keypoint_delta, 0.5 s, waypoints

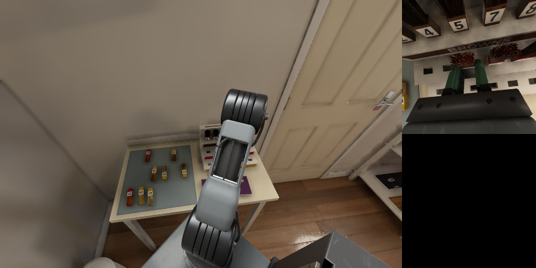R 135 684 578, -9 70 71, 99 0 13, 23. Base. Head -48 44. Camera 783, 0 70 72, 100 0 0

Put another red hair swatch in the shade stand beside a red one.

R500501500485501497515501501 B500500500
